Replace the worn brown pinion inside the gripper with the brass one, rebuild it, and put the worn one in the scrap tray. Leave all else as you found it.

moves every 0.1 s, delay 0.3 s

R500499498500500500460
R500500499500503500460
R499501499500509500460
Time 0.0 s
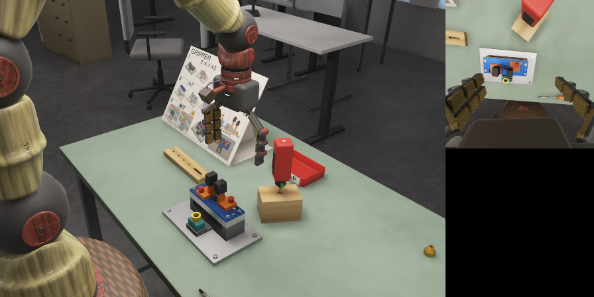C531 R508621457500600501570500429132e447493395

R499504500500517500500
R498507500500525500460
R498509500500530500460
R498509500500531500460
R498509500500532500460
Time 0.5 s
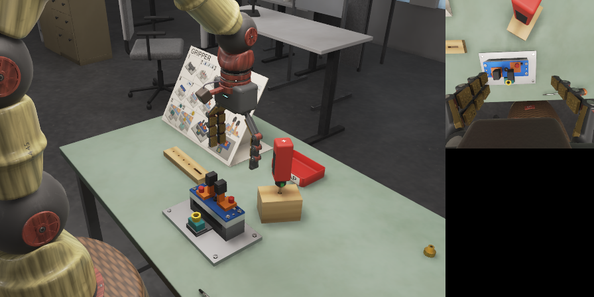C531 R507623457500600500556500417117e448493395

R497509500500532500460
R497509500500532500460
R498509500500532499460
R499509500500531499460
R499508500501529500460
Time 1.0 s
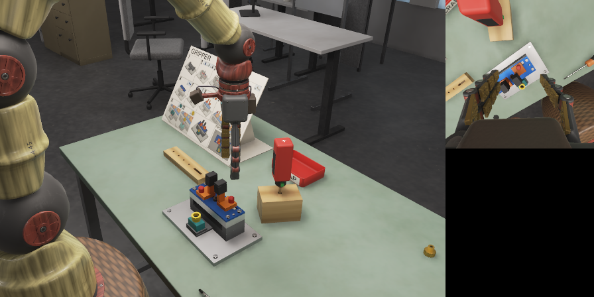C531 R506628458500600500501500400079e450494398

R499508499501522500467
R499509498500513500500
R499507498500505500500
hold
hold
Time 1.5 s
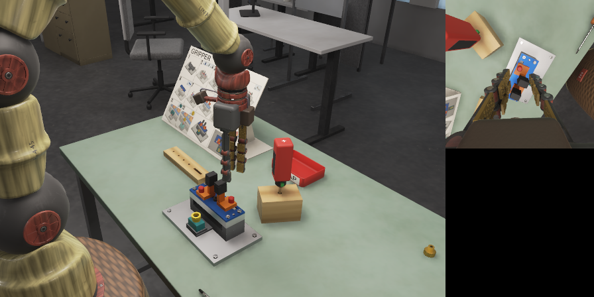C531 R506634458500600500454500411034e451496400

hold
hold
hold
R501497498
hold
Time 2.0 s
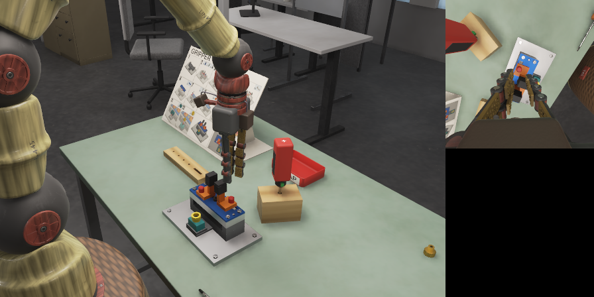C531 R506635458500600500452500412024e452497401

hold
hold
R499509497
R499520496
R499532497
R500536499
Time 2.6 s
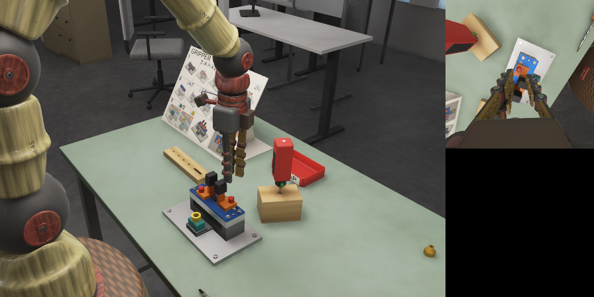C531 R506635458500600500452500412024e452496401

R499530499
R499519499
R499507499
hold
hold
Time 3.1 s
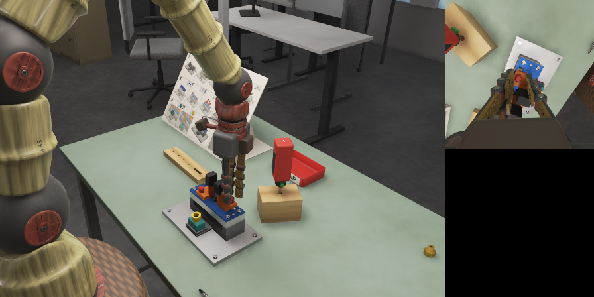C531 R506651458500600499452499412024e459502408

R500498499500500500483
R500499499
hold
hold
hold
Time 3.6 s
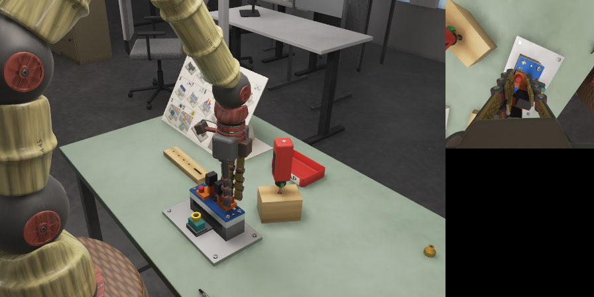C531 R505652458500600500452500412023e460503409

hold
hold
hold
hold
R499498498500500500500
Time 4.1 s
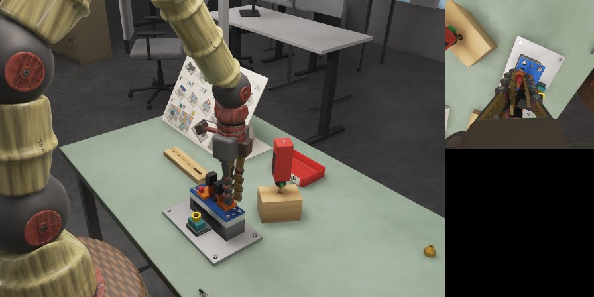C531 R506652458500600500452500412013e460503409

hold
hold
R500494498
R500490498
R500486497
R501485497
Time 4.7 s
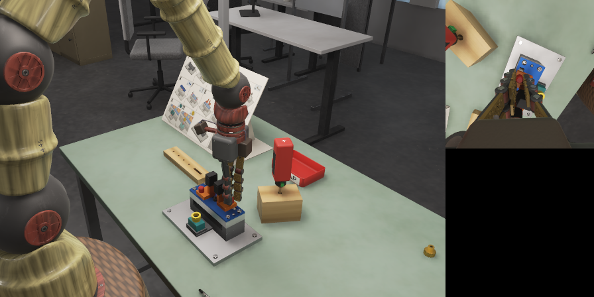C531 R506652458500600500452500412013e459503409

R502477497
R503469497
R502464497
R500466496500501500500
R501476489500504500500
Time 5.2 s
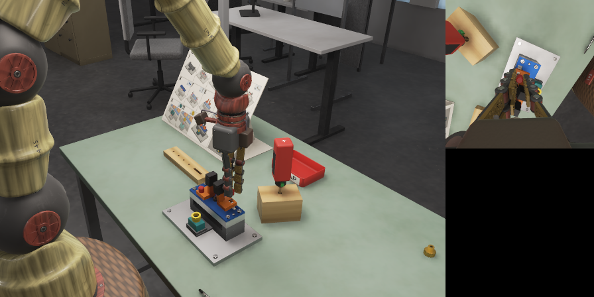C531 R506644457500600500452500412013e456500405

R501491478499506501500
R502512467500509501500
R502528460500511500500
R501538458500512500500
R502539459499512499500
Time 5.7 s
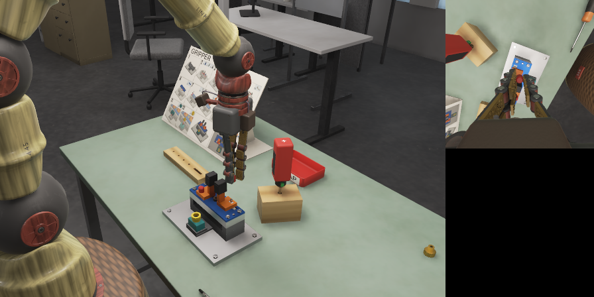C531 R506633451500600500447500415013e450495397

R501540460499512499500
R501541461500512499500
R500543465500512499500
R500543470500511499500
R500536481499508499500
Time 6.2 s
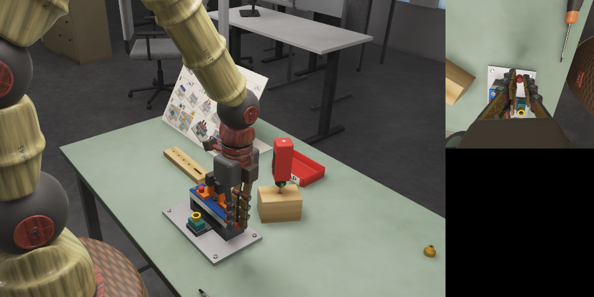C531 R508653431499600500430500429013e457499396

R500526490499505499500
R500517497
R499511499
R499505499
R499501499
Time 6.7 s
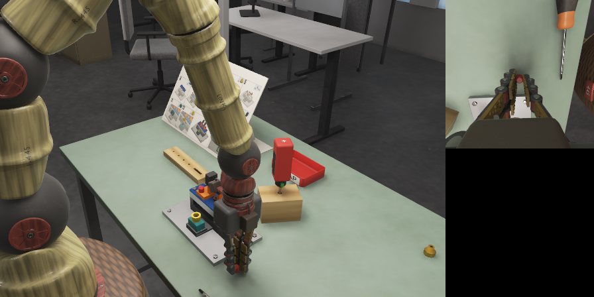C531 R508672420499600500420499440013e470508398

hold
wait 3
R499499500
R499499501
hold
hold
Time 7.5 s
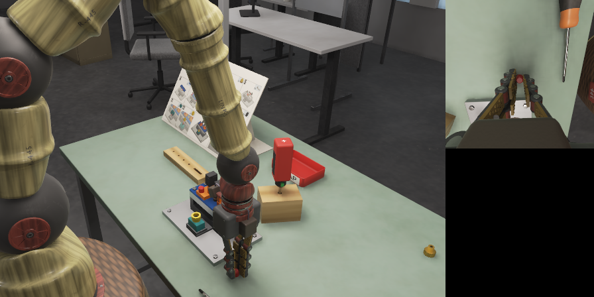C531 R508675420500600499420500440013e472510400

hold
R500499499501501500516
hold
R499499499500500500500
R499499499
hold
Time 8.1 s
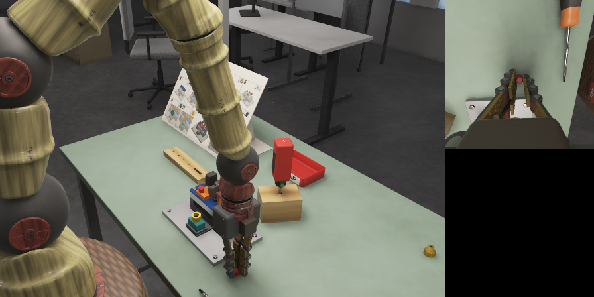C531 R508675420500600500420500440013e472510400

hold
hold
hold
hold
hold
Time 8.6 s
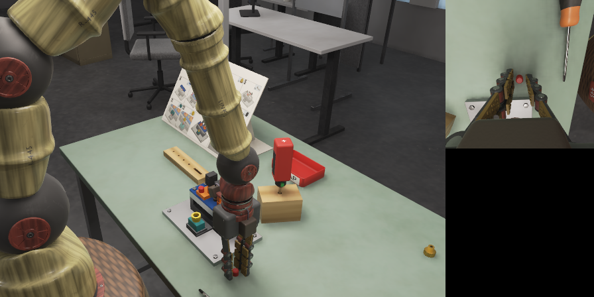C531 R508675420500600500420500440029e473510400

R500490499
R500479500500500500513
R499467501
R498460503
R498454511
R496452519500500500500
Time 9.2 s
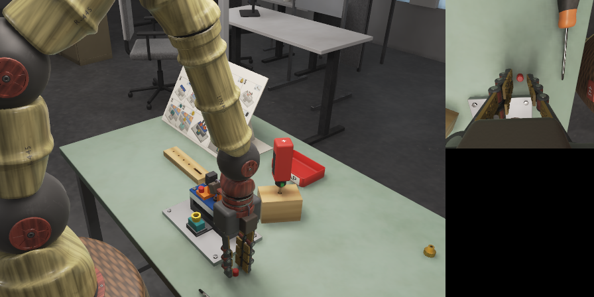C531 R508671420500600500420500440029e470507398

R494454528
R492458535
R492462540
R491465542
R490468544
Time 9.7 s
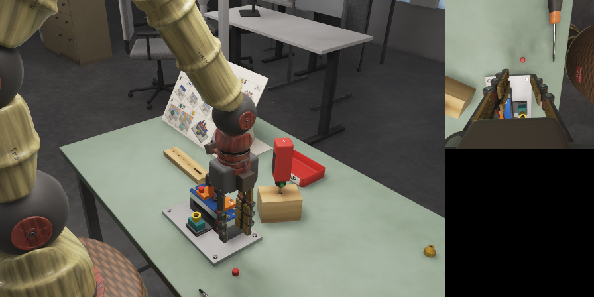C531 R506649428501600500420501440042e453497392

R490472544
R491484540
R493498532
R496511519
R498516507
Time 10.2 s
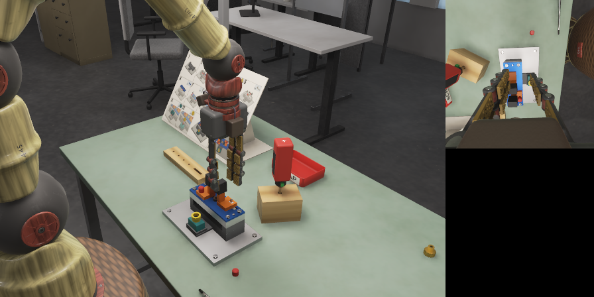C531 R501631450501600500420500440042e446493394

R500511500
R500504498
hold
hold
R499508500500502500500
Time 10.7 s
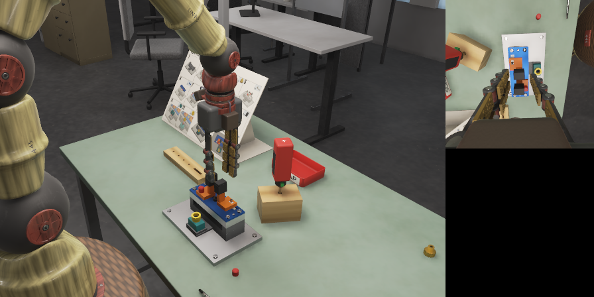C531 R499635459500600500420500440042e449496400

R500518501500503500500
R500521500
R500516499
R499508498
hold
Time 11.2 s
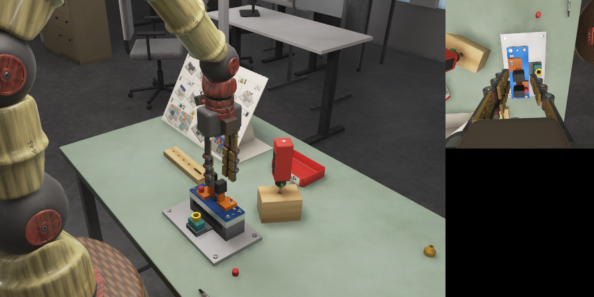C531 R499641460500600500418500442042e452498404

hold
R500498498500500500477
hold
hold
hold
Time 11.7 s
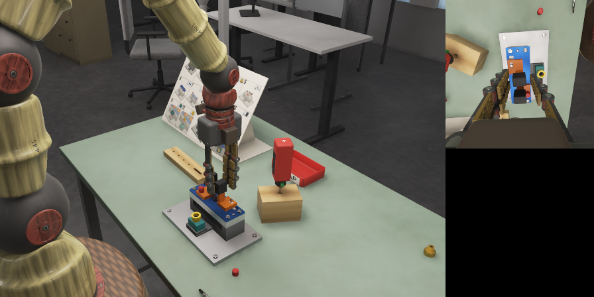C531 R499644460500600500418500442042e453499405

hold
hold
hold
hold
R500499499500500500492
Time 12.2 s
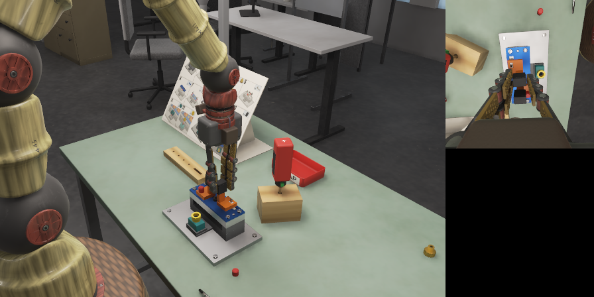C531 R499644460500600500418500442026e453499405

hold
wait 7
R500499497
hold
hold
hold
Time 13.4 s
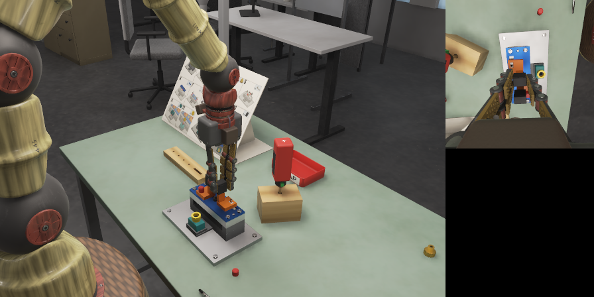C531 R499644460500600499418500442026e453499405

R500494498
R500488498
R500484499
R500483499
R500478499
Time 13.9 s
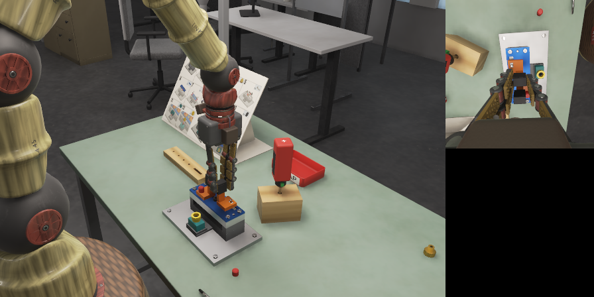C531 R499643460500600500418500442026e453499405

R500472499
R500466499
R501465498
R503465495
R507470490
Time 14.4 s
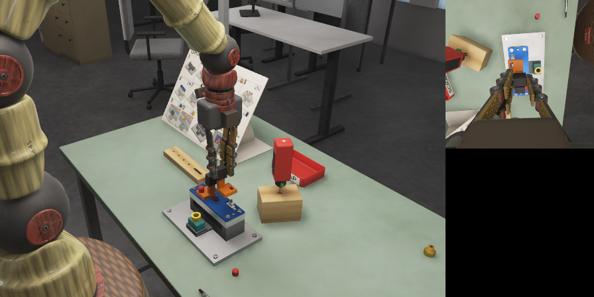C531 R499630460500600500418500442026e447494398

R514488480
R521507471
R524524465
R524531465
R523535465
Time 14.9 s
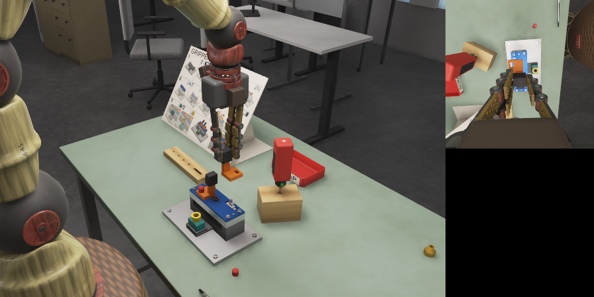C531 R503620454500600500418500442026e443492392

R522536467
R519540470500500499500
R517544474
R512547480
R508545486
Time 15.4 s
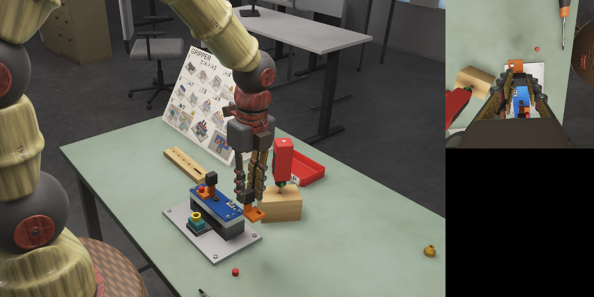C531 R516637437499600500418499442026e453496393

R503536493
R500524497
R499515499
R499510499
R499505499
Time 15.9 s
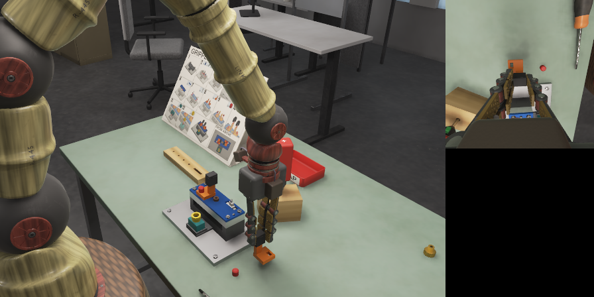C531 R521659430499600500418499442026e469505398

hold
hold
hold
hold
R499499500
hold
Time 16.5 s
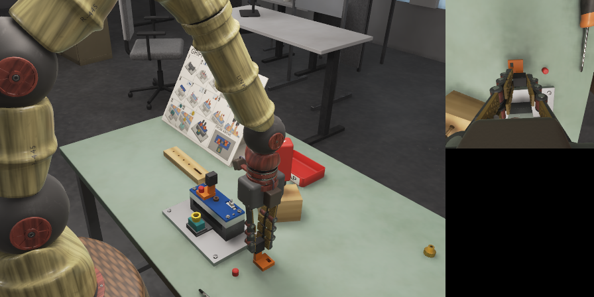C531 R521663430500600500418500442026e471507400

hold
hold
R499499500500500500516
hold
hold
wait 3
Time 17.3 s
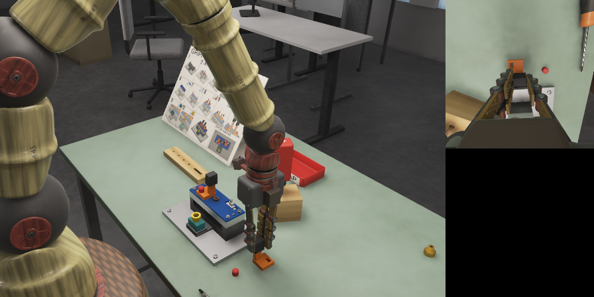C531 R521663430500600500418500442026e472507400

hold
hold
R500489499
R500480499500499500482
R499473499501496500500
R498473500500491500500
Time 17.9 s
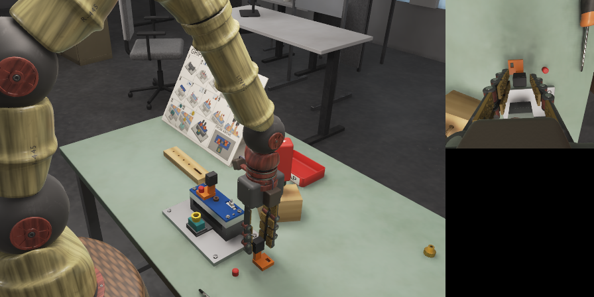C531 R521664430500600500418500442042e472507400

R497475503500481500500
R495479506500472500500
R492483508500467501500
R491485510500466501500
R489486511500466500500
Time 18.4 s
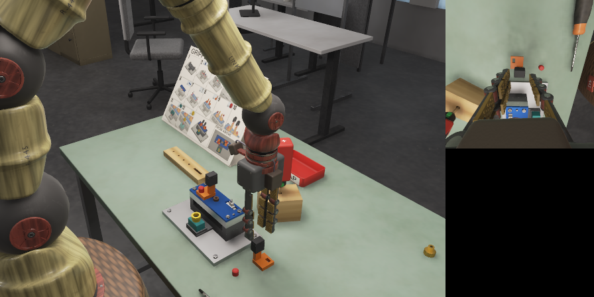C531 R520652430501600500428501431037e464501396

R489487512500466500500
R488488512500466501500
R489488512500466501500
R489489512501466501500
R488490513501466501500
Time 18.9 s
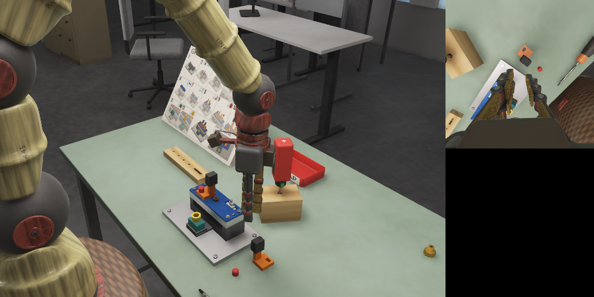C531 R515644437501600500487500401024e457498395

R487491513500466500500
R488490513500466500500
R488490513500466500500
R488491513501466501500
R488492513501466501500
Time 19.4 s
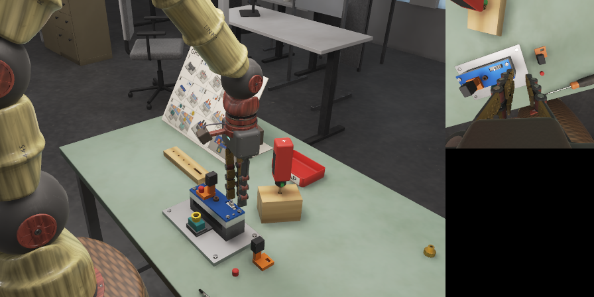C531 R509639444500600500547499412024e452496396

R488491513500467501500
R487491513500467501500
R487491513500466501500
R488492513501466500500
R488492512501466500500
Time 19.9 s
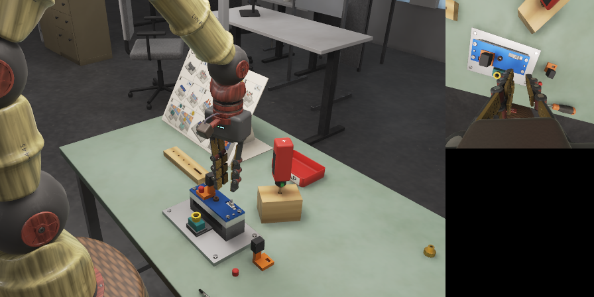C531 R503635451500600500587500450024e449495396

R487492512501466501500
R487492513500466501500
R488493514500466501500
R488494514500466501500
R488495514501466501500
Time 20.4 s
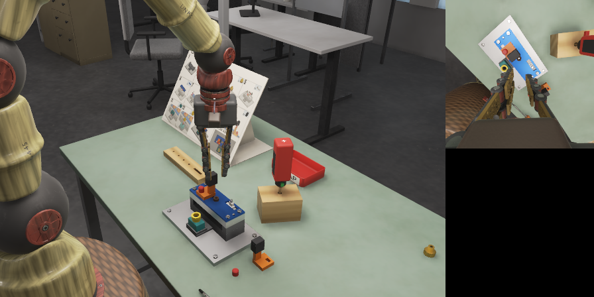C531 R496632458500600500600500510024e446495397

R487498513501466500500
R488503511501467500500
R490508509500469501500
R494511505500477501500
R498511501501487500500
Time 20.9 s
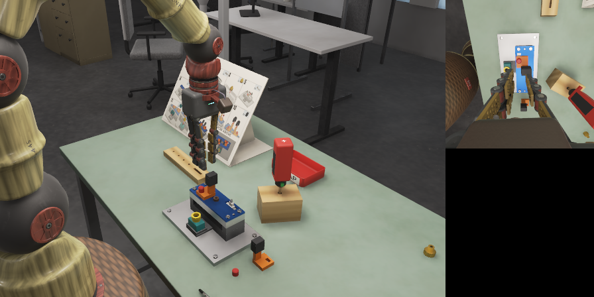C531 R490630466500600500575500566024e444495399

R500507499501495500500
hold
hold
R500498498
hold
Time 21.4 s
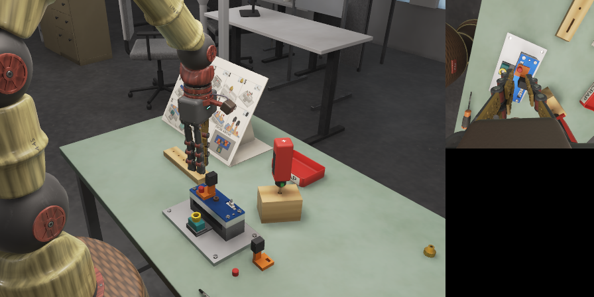C531 R487635469500600500548500588024e445496403

hold
hold
R501498498
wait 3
R499509499500499500500
R499520500e510507516
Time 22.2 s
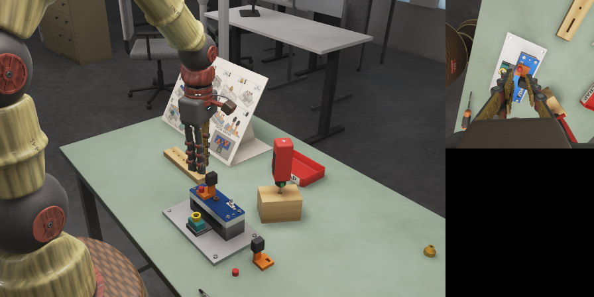C531 R487635469500600500548500588024e445496403

R499531500e514511522
R501534500e515513522
R500530497e513513518
R500518496e509509512
R500506497e505504506
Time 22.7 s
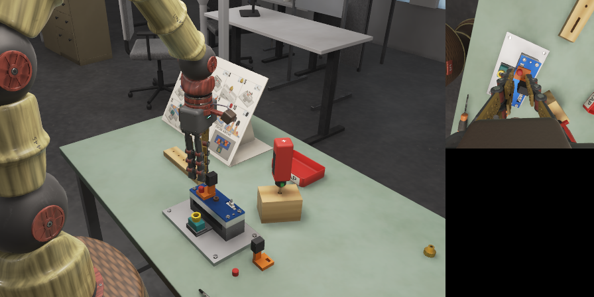C531 R487643470500600499547501588024e448499409

Re503503503
R500499498
R500499499501500500483
hold
R500498499500500500500
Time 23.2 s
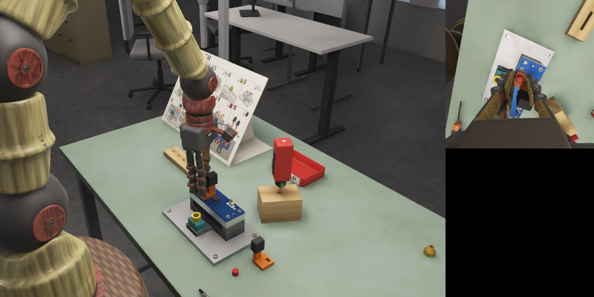C531 R487652469500600500547500588024e451502413

hold
hold
R500499498
hold
hold
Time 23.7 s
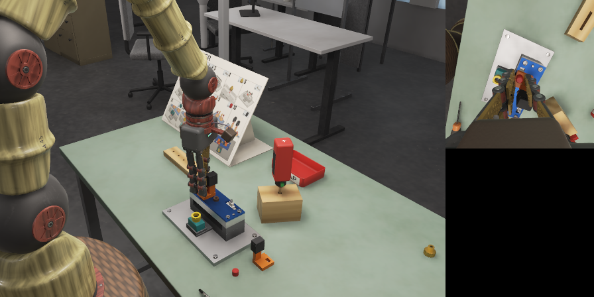C531 R487652469500600500547500588017e451502413

hold
hold
R500495499
R500491499
R500487499
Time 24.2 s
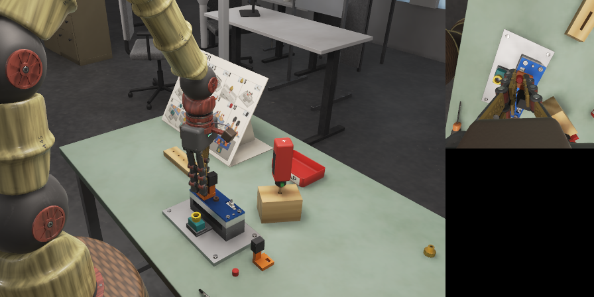C531 R487652469500600500547500588012e451502413

R499484499
R498477501
R498469502
R499465501
R498465500500501500500
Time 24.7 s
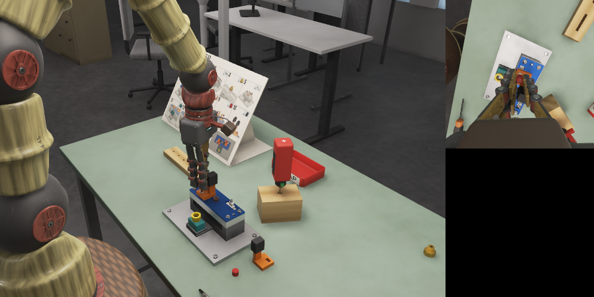C531 R487647469500600500547500588012e450501411

R491476502500504500500
R481490506500506500500
R471512510499509500500
R465529512500511500500
R462538513500512501500
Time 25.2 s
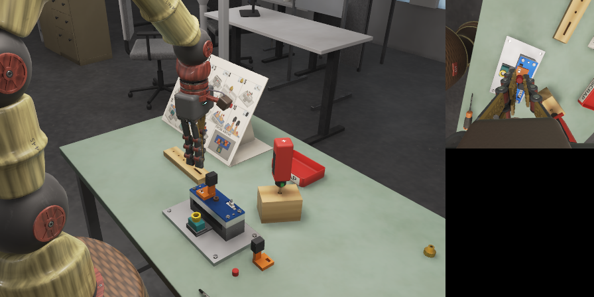C531 R484632471500600500550499586012e444495403

R463539512501512501500
R464540511501512501500
R465541510502512500500
R468543510502512500500
R473543508501511501500
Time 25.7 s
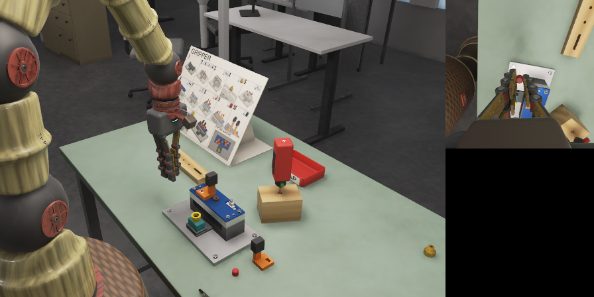C531 R466649478500600499567501575012e442500413

R483536504501508501500
R493526502501505500500
R498516499501503500500
R499510498
R500504499
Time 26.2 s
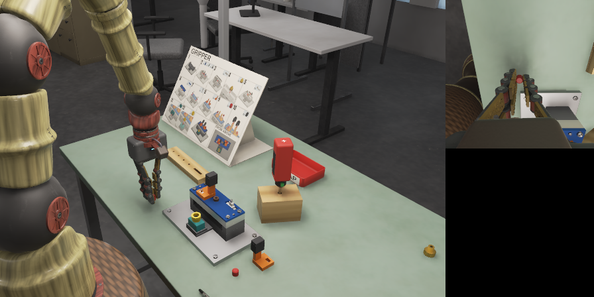C531 R452670483500600499579500561012e440511430

R500501499
hold
hold
R500500498501500500517
hold
hold
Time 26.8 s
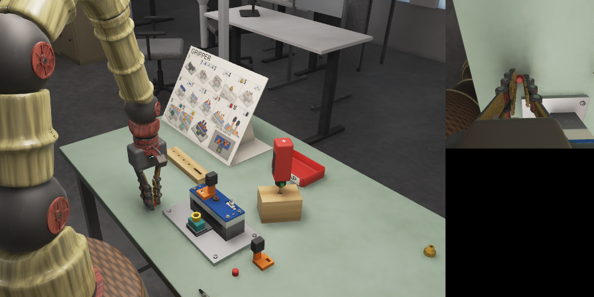C531 R452674483500600500580500560012e440514434

hold
R500499499
hold
hold
hold
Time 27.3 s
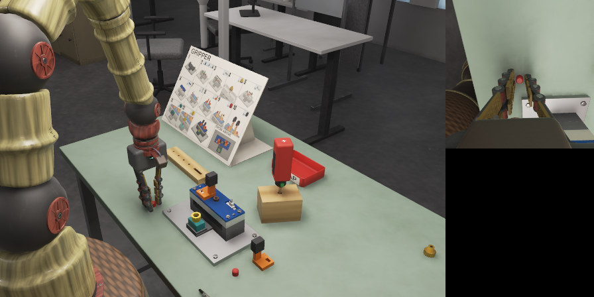C531 R452675483500600500580500560024e440514433

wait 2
R500489499
R501478499500500500512
R503465498
R508458495
R518454493
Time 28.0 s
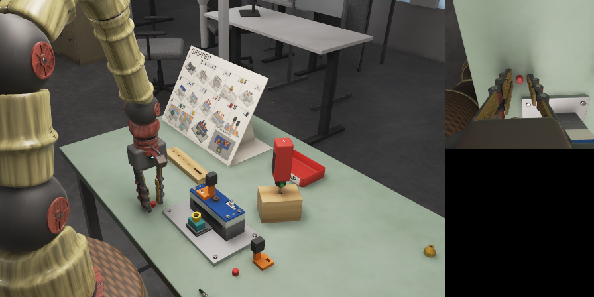C531 R452674483500600500580500560029e440513433

R528455489
R535457487
R538459486
R540462485499500500500
R542463484
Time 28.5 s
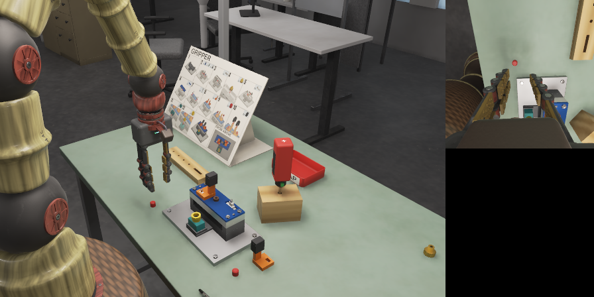C531 R459653480500600501580499560041e440502417

R543465483
R543469483
R539483485
R533498487
R520512491
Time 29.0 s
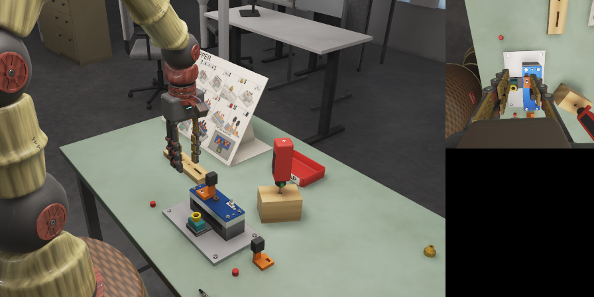C531 R480634473499600501580500560041e442496403

R508517496
R501512498
R500503498
hold
hold
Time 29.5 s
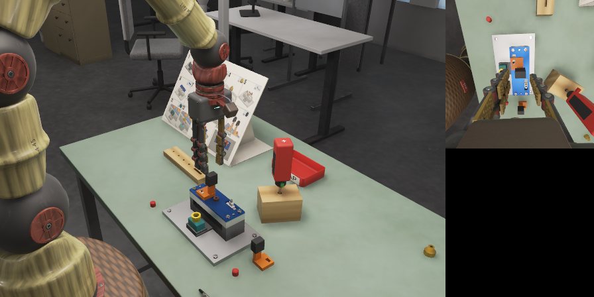C531 R493634468499600500580500560041e448497404

R501508498
R501518498
R500521498
R500516498
R499507498
